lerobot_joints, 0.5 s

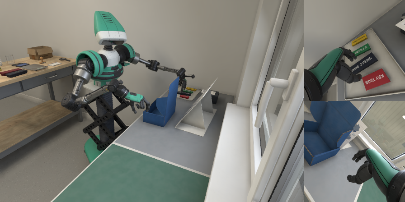R joints 21 50 5 114 67 -70 -10, 530 -295 167, 23 13 -96, 84 47 26, 56, tips 14 12 124, 23 82 125, 7 82 126, -10 40 66, -21 39 60. L joints 60 47 -50 81 29 -114 112, 541 420 54, -1 2 -100, 14 -99 -3, 56, tips 15 -11 124, 24 -82 126, 6 -82 126, -10 -40 66, -21 -39 60. Torso joints 229. Base. Camera 1042 -1139 710, -42 80 -44, 88 48 3
{"right_j1.pos": 21.1, "right_j2.pos": 49.9, "right_j3.pos": 5.0, "right_j4.pos": 114.1, "right_j5.pos": 67.3, "right_j6.pos": -69.8, "right_j7.pos": -10.4, "right_grip.pos": 58, "right_thumb_x.pos": 14.5, "right_thumb_y.pos": 11.6, "right_thumb_z.pos": 124.5, "right_index_x.pos": 23.3, "right_index_y.pos": 82.2, "right_index_z.pos": 125.4, "right_middle_x.pos": 6.7, "right_middle_y.pos": 82.3, "right_middle_z.pos": 125.6, "right_ring_x.pos": -9.7, "right_ring_y.pos": 40.1, "right_ring_z.pos": 66.0, "right_little_x.pos": -21.2, "right_little_y.pos": 39.2, "right_little_z.pos": 59.7, "left_j1.pos": 60.2, "left_j2.pos": 46.8, "left_j3.pos": -49.7, "left_j4.pos": 81.1, "left_j5.pos": 28.5, "left_j6.pos": -114.3, "left_j7.pos": 112.5, "left_grip.pos": 58, "left_thumb_x.pos": 14.8, "left_thumb_y.pos": -10.9, "left_thumb_z.pos": 124.3, "left_index_x.pos": 23.7, "left_index_y.pos": -82.2, "left_index_z.pos": 125.6, "left_middle_x.pos": 6.5, "left_middle_y.pos": -81.9, "left_middle_z.pos": 125.5, "left_ring_x.pos": -9.9, "left_ring_y.pos": -40.0, "left_ring_z.pos": 66.0, "left_little_x.pos": -21.1, "left_little_y.pos": -39.0, "left_little_z.pos": 59.6, "t1.pos": 228.6, "forward.pos": 0.0, "left.pos": 0.0, "turn_left.pos": 0.0}

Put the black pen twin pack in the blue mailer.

{"right_j1.pos": 21.1, "right_j2.pos": 49.9, "right_j3.pos": 4.9, "right_j4.pos": 114.0, "right_j5.pos": 67.3, "right_j6.pos": -69.8, "right_j7.pos": -10.4, "right_grip.pos": 58, "right_thumb_x.pos": 14.6, "right_thumb_y.pos": 11.9, "right_thumb_z.pos": 124.4, "right_index_x.pos": 23.3, "right_index_y.pos": 81.8, "right_index_z.pos": 125.4, "right_middle_x.pos": 6.7, "right_middle_y.pos": 82.0, "right_middle_z.pos": 125.5, "right_ring_x.pos": -10.4, "right_ring_y.pos": 40.1, "right_ring_z.pos": 65.9, "right_little_x.pos": -20.6, "right_little_y.pos": 39.3, "right_little_z.pos": 59.3, "left_j1.pos": 59.8, "left_j2.pos": 45.8, "left_j3.pos": -49.5, "left_j4.pos": 77.5, "left_j5.pos": 27.9, "left_j6.pos": -113.0, "left_j7.pos": 113.4, "left_grip.pos": 58, "left_thumb_x.pos": 15.0, "left_thumb_y.pos": -11.5, "left_thumb_z.pos": 125.0, "left_index_x.pos": 23.7, "left_index_y.pos": -81.7, "left_index_z.pos": 125.6, "left_middle_x.pos": 6.5, "left_middle_y.pos": -81.2, "left_middle_z.pos": 125.6, "left_ring_x.pos": -9.9, "left_ring_y.pos": -40.6, "left_ring_z.pos": 65.9, "left_little_x.pos": -21.6, "left_little_y.pos": -39.1, "left_little_z.pos": 59.8, "t1.pos": 228.5, "forward.pos": 0.0, "left.pos": -0.2, "turn_left.pos": 0.0}
